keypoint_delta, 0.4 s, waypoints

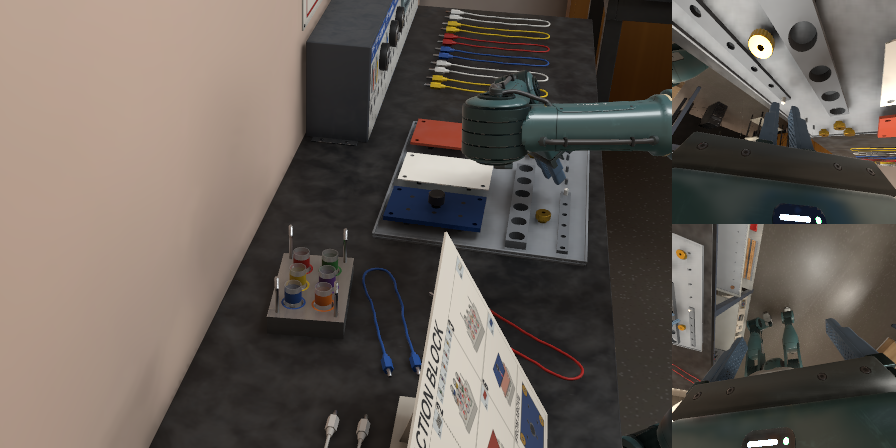R 781 562 1644, 0 100 0, 94 0 35, 110. L 390 824 1518, 45 85 28, -53 0 85, 14. Base. Camera 889, 1 52 85, 100 -2 0

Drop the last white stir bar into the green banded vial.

R500500500 L510507506499499500499499500 B500500500
